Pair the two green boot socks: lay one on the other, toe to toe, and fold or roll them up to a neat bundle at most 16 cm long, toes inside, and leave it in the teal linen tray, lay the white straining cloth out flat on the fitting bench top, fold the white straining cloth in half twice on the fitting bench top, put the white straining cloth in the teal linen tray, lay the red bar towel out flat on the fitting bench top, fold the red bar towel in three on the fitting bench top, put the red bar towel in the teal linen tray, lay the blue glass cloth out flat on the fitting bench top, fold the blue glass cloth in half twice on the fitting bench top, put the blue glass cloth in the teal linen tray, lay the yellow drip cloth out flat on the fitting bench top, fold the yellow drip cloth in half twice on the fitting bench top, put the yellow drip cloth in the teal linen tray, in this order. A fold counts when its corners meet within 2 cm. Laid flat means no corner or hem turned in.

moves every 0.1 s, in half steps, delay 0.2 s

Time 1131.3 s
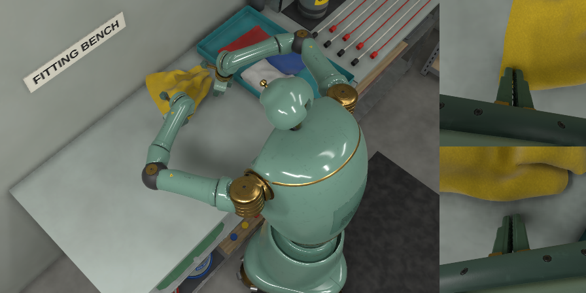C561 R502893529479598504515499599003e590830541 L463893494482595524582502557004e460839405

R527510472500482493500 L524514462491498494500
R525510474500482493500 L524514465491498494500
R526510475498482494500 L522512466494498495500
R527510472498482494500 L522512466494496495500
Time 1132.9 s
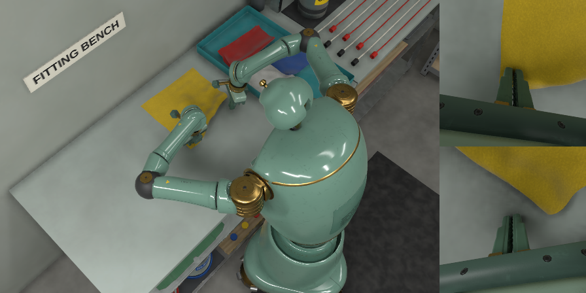C561 R519894513488599496469500595004e596830543 L478893471490599510578502563004e456835395

R504506495
hold
R504500495499502498504
R504490495500506497500
R502474493502510499509
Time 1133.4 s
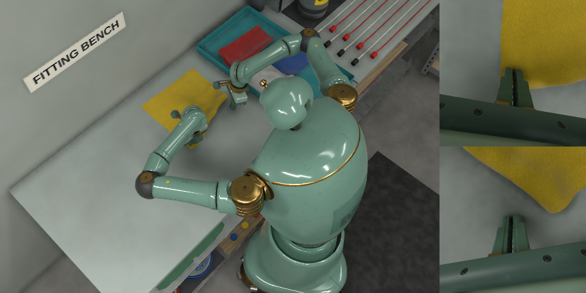C561 R519894512488599496468500595004e596830543 L478893471490599510578502563004e456834395

R501460492502514499500 L504508495
R501448494500518497513
R498440494499522498500
R495434496500524500509
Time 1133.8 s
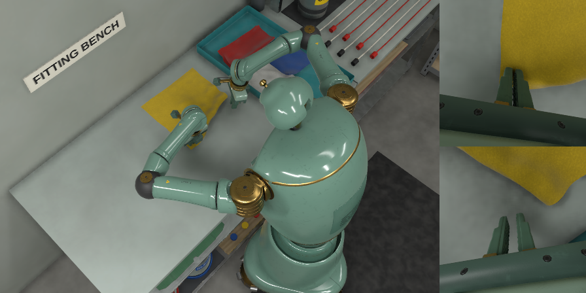C561 R520887512489599498476500597022e596826543 L478893471490599510578502563004e456834395

R493432498500524500500
R492432496500522500509
R492434493500522500500
R492434493501524502510
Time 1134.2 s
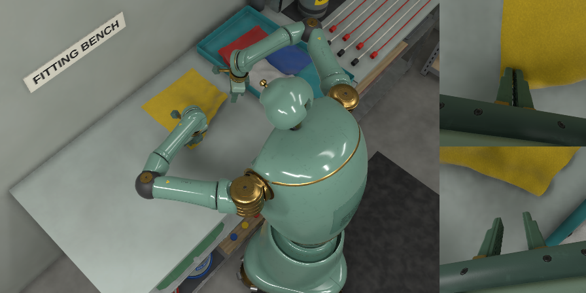C561 R519873512489599499493500600040e595816543 L478893471490599510578502563004e456834395

R494434492501524502500
R495434494500522500509
R492434496500522500500
R489438496500522500507
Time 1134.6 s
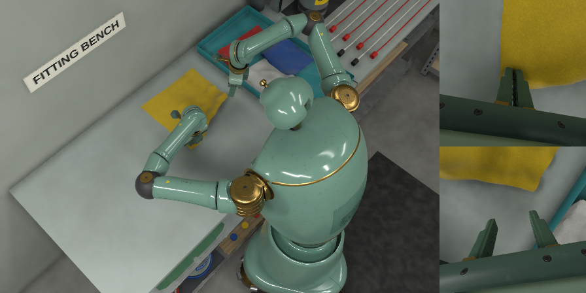C561 R517859511488599502511499599059e595805540 L478893471490599510578502563004e456834395

R490444493498520501500
R490454493498516501504
R491462494500512500500
R494474495500508500500
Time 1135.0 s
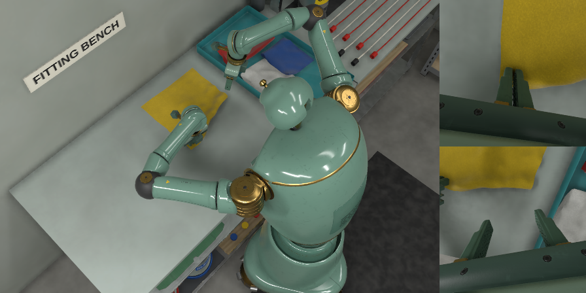C561 R515846511488599503526500596070e594794536 L478893471490599510578502563004e456834395

R498488494501504502500
hold
R499500496500500500500
hold
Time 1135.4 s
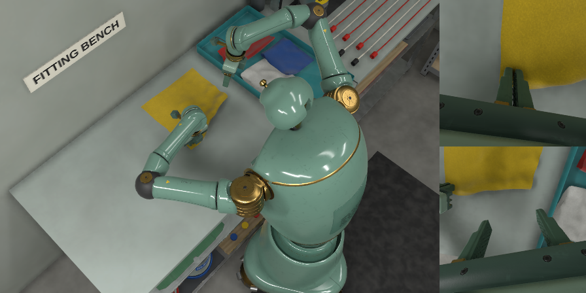C561 R514842511488599504531500595070e593790534 L478893471490599510578502563004e456834395

hold
hold
R497508500500496500496
R496518505500490500492
R492532513500484500500
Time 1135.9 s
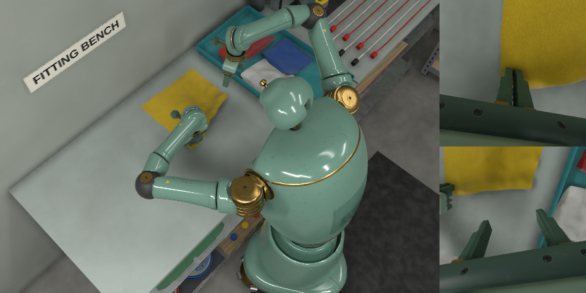C561 R514842511488599504531500595070e593790534 L478893471490599510578502563004e456834395

R490540517499478498492
R487550520499476498500
R486556521502474499492
R487560520502472499500
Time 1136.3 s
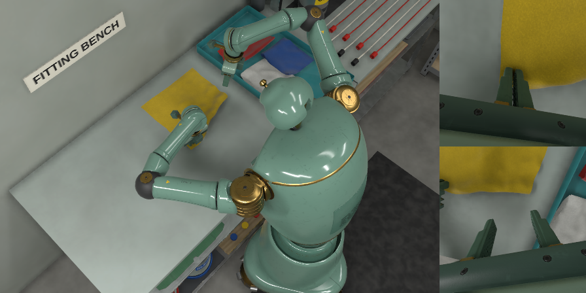C561 R512848514489599502521500598054e592796536 L478893471490599510578502563004e456834395

R489560518502472499492
R487558520500472500500
R486556521499472498492
R486560518500472497500
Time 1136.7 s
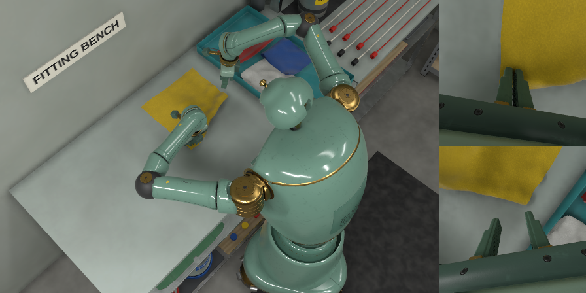C561 R510861519490600501500499600038e590807539 L478893471490599510578502563004e456834395

R485562514502472499492
R487560510500476500500
R490560510500482500492
R493554510501490502500
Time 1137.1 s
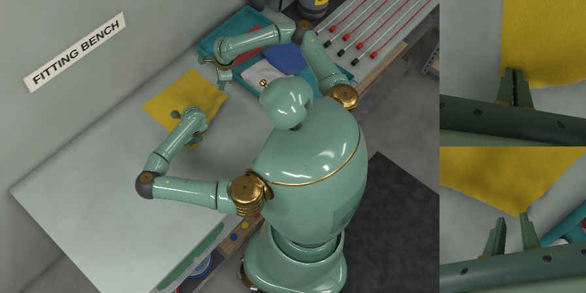C561 R507874524492600498479500598022e587818540 L478893471490599510578502563004e456834395

R495548506501496502494
R497536502
R496526498
R498514494
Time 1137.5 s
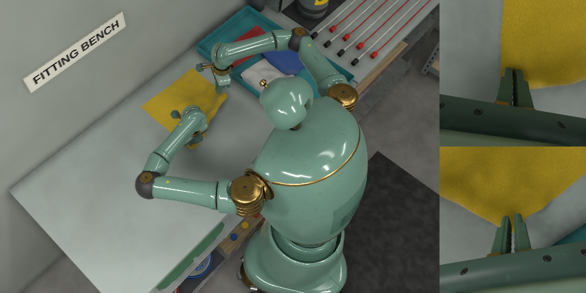C561 R505886527492600497471500596006e586826540 L478893471490599510578502563004e456834395

hold
R502498489
R502498489500496500504
R502498489500496500504
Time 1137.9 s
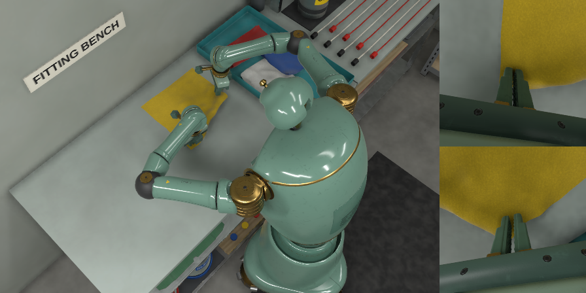C561 R504890528492600497471500596006e585829540 L478893471490599510578502563004e456834395

R503498488500496500497
hold
hold
R502502489
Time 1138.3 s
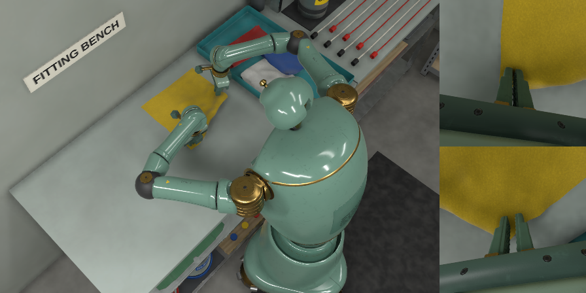C561 R504890529492600497471500596004e585829540 L478893471490599510578502563004e456834395

R502504489501498502500
R502508489
R503508490
R503510490
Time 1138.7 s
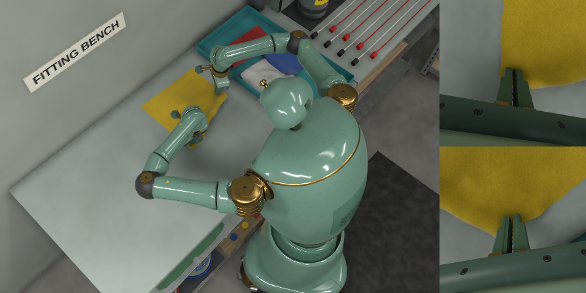C561 R504890529492600498471500596004e585829540 L478893471490599510578502563004e456834395

R503510490
R503508490
R500504490
R502504489
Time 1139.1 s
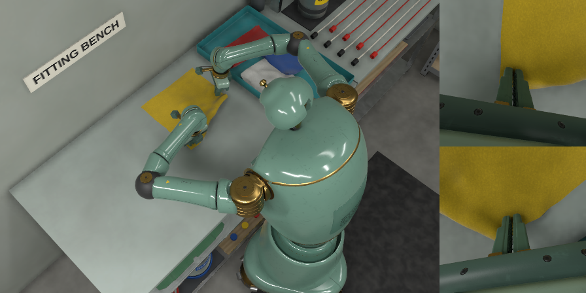C561 R504893529492600498472500596004e586831540 L478893471490599510578502563004e456834395

R504498485 L502500496500500500500
hold
hold
hold
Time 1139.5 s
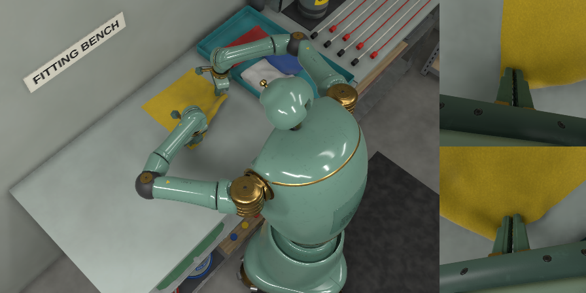C561 R504893529492600498472500596004e586831540 L478893471490599510578502563004e456834395

hold
hold
L503502498
R502500486
R502502486
hold
R502502486 L502504499
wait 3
R508502484 L508504494
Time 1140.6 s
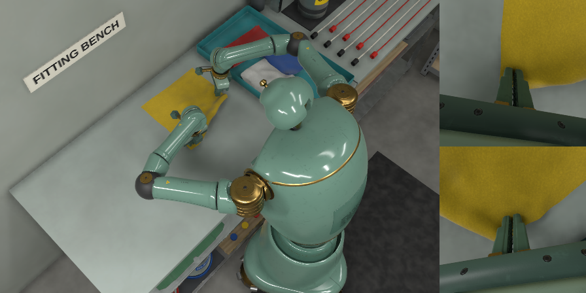C561 R504893529492600498472500596004e585831540 L478893471490599510578501563004e456834395

R516502478 L516504485
R521504472502498499500 L523504480
R523504470 L526506478
R524504472500498500500 L524506479
R524504472500500500500 L525506476
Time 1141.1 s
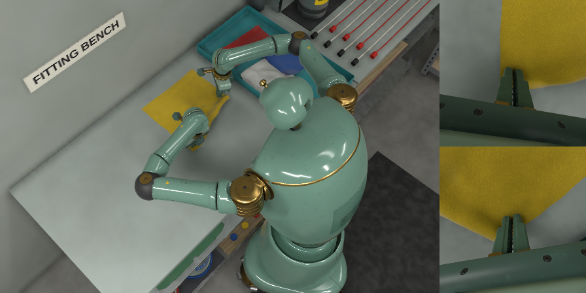C561 R506893528492600498472499596004e587831540 L480893468490599510578502563004e456834394

R522504473 L525506476
R522504473 L525508476
R524504475 L526508478
R522504476 L528508477
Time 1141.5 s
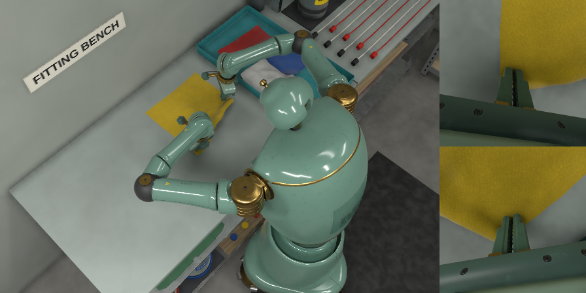C561 R510893523492600499472499596004e590830541 L485893464490599510578502563004e455834392

R522504476 L526508478
R524504475 L526506478
R524504475 L528508477
R522504476 L528508477
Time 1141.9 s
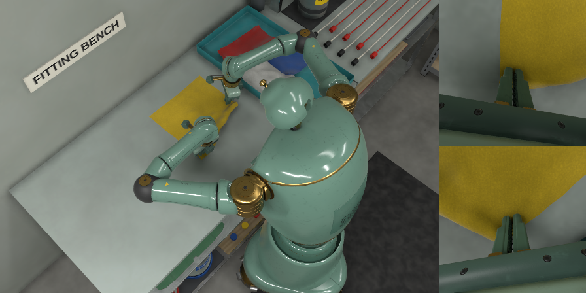C561 R515893519492600499472499596004e593830542 L489893460490599510578502563004e455833391

R521504474 L528508477
R522504473 L528508477
R524504475 L528508477
R522504476 L528508477
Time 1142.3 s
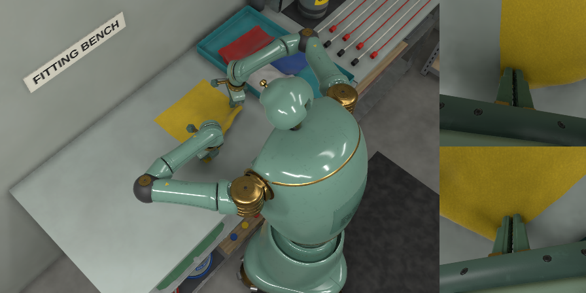C561 R519893515492600499472499596004e595830543 L493893455490599510578501563004e455833391

R522506476 L528508477
R524504475 L528508477
R519504478 L524508482
hold
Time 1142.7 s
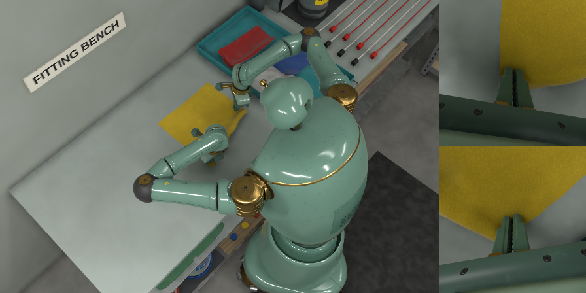C561 R524893510492600499472499596004e597829543 L498893451490599510578501563004e455832391

hold
hold
R504486495500498500505 L508490497499502498505
R505468496499496498508 L508472497498504497508
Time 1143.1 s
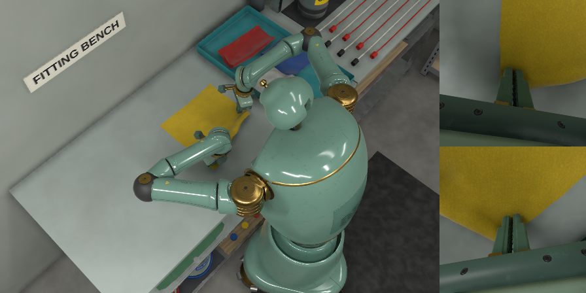C561 R526893508492600499472499596004e597829544 L500893449490599510578502563004e455832392

R502454499499496498500 L504458502496510498500
R500454500500494500503 L499456506496518498503
R494456505502490499500 L491458512496526498500
R490460507500488497504 L485460516497530500504
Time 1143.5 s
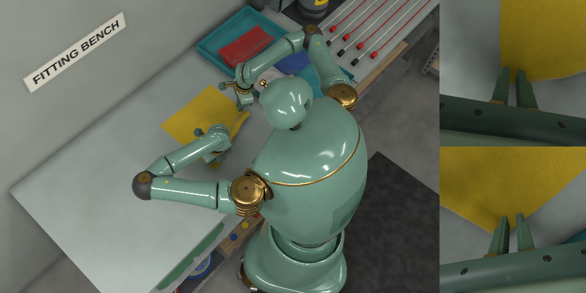C561 R526888508493600498470500595012e598825544 L500888449492599509580502560012e455828392

R487466510500488497500 L481464522497532500500
R484470512502490499503 L478468527497532500503
R481472514502490499500 L476472531497532500500
R478474514502488499504 L474476532497532500504
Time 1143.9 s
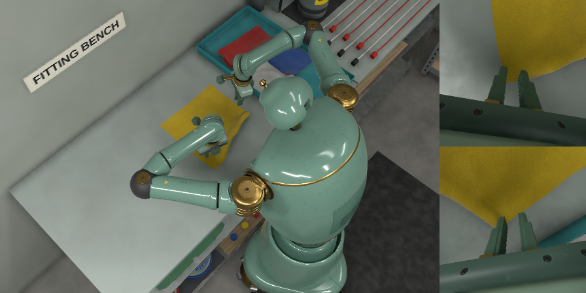C561 R525879511494600497462500593019e597820543 L496880453494600508591502541019e455823390

R479478516502488499500 L472478533499532498500
R482482516502490499503 L469480536499532498503
R484486515502490499500 L469486536497532500500e506536538
R482492513500488500503 L472492533497532500503
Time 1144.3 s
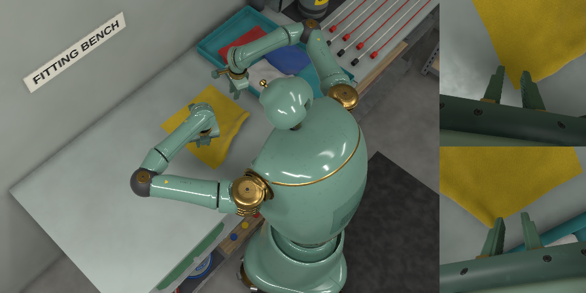C561 R520874515495600498454500589026e594817543 L490874460497600506598502518026e455822391

R482496516502488499500 L473496530498532501500
R482498516503490500500 L473496530500532503500
R482498516503488500500 L470498530498532504500
R484498515503488500505 L471498532498532504505
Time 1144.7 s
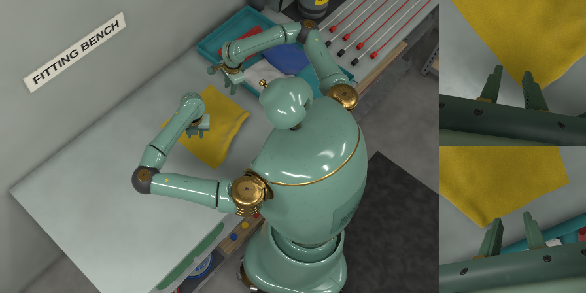C561 R516872519497600498447500585032e592817542 L482872468499600504600501494032e455825395

R484500515504488499500 L472500533501532504500
R484500512506488501500 L474500532501532504503
R483500510504488502500 L472500533501532504500
R482502513504488502505 L471500534499532506500
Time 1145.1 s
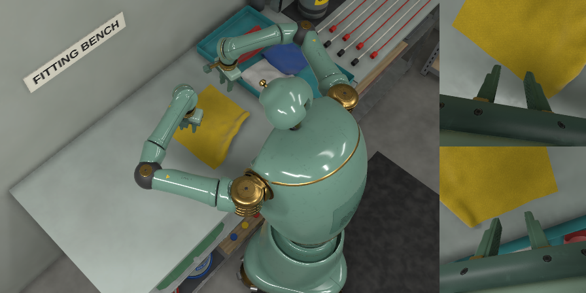C561 R512872523497600500440499580037e589818541 L476872475498600503595503469037e457827400

R481502514504488499500 L469502536499534506500
R481502512504488499500 L469500536501534504504
R484504509504488502500 L474502532501530504500
R488506507504488502503 L480502527501528504500
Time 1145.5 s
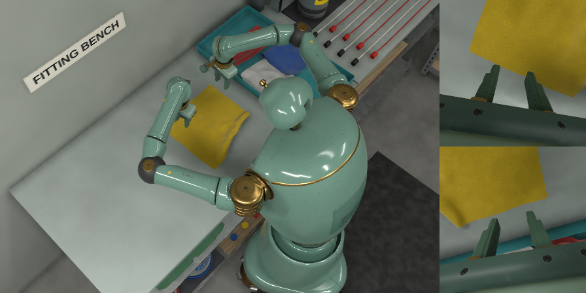C561 R508872527497600502433497574042e586819540 L469873483496600502585505447040e459829406

R490504503503490500500 L486500521501522504500
R492500499503492500500 L492498516502516503500
R497498492 L499496508
R502498489501496502500 L507494502504506502504
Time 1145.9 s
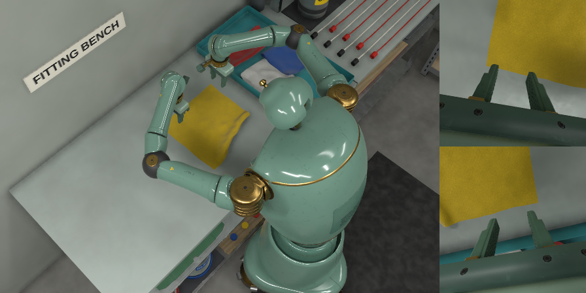C561 R505874531497600504428495569045e583821539 L463874489494600502572505431044e461831412

L512494499
L513494498504504502497
hold
hold
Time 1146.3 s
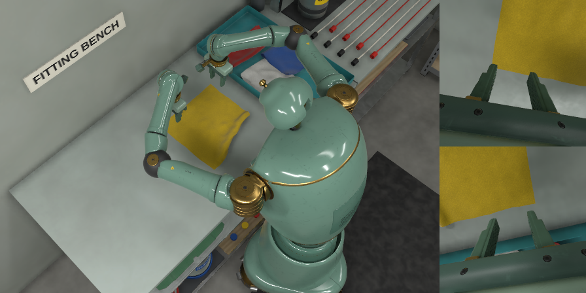C561 R504874531497600504427495568045e583821539 L461874490494600503570506429048e461832413

hold
hold
L512496499
hold
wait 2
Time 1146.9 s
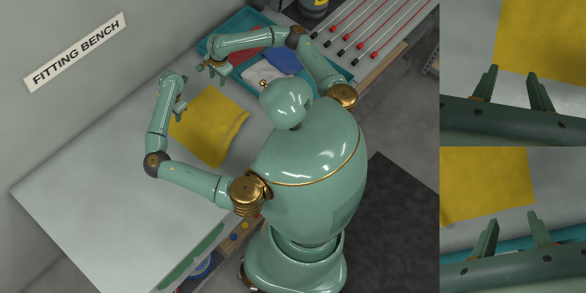C561 R504874531497600504427495569045e583821539 L461874490494600503570507429045e461832412

R498506487 L506502498501504502500
R493516490500496500500 L500510497500504500500
R488526494499494498500 L496518495
R488532494496494498500 L495524496500504497500
R490540490496494498500 L496532495500504497500
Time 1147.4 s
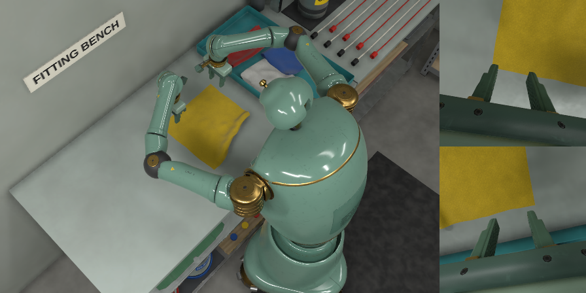C561 R503876532497600504427495569045e582822538 L460876490494600502570506429045e462833413

R492544486 L502536496500506497500
R495544484500492500500 L508536497
R498540481 L514530499503506500500
R502532479498492501500 L518522501
